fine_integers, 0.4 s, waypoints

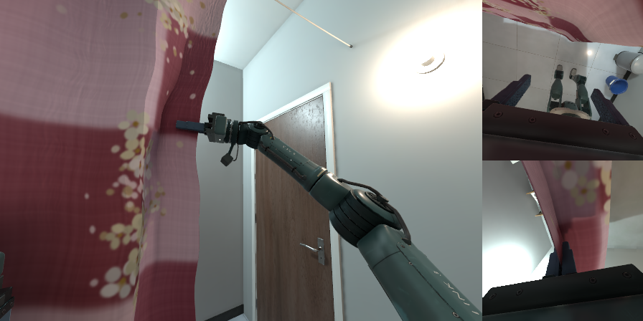R 561 -106 1605, 37 92 10, -93 37 0, 2. L 386 157 1262, 0 0 -100, 1 -100 0, 110. Base. Head -29 -6. Camera 105 -42 1466, 87 -48 10, -48 -88 0
56139,-10647,160461,-8647,12773,9602,209,38640,15677,126186,-31371,-173,-38,11000,0,0,0,-4989,-994

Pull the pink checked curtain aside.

56200,-9428,160332,-8650,12859,9519,20,38714,15692,126183,-31384,-151,-20,11000,2,3,1,-5113,-920
